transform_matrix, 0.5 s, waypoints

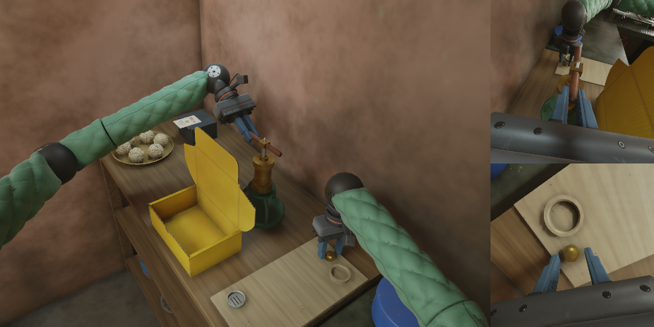R 865 -56 34, 0 0 -100, -87 50 0, 40. L 896 253 243, -17 -85 -50, -98 19 0, 13. Base. Camera 208 -313 804, 61 52 -59, 66 -75 3
right matrix: -0.501 -0.865 -0.003 0.865 -0.865 0.501 -0.003 -0.056 0.004 0.001 -1.000 0.034; gripper: 0.040
left matrix: -0.097 -0.981 -0.169 0.896 -0.490 0.195 -0.850 0.253 0.866 0.000 -0.500 0.243; gripper: 0.013
base: 0.000 0.000 0.000

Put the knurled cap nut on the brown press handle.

right matrix: -0.501 -0.865 -0.002 0.866 -0.865 0.501 -0.003 -0.056 0.003 0.000 -1.000 0.027; gripper: 0.000
left matrix: -0.099 -0.981 -0.167 0.896 -0.495 0.195 -0.847 0.254 0.863 -0.001 -0.505 0.244; gripper: 0.000
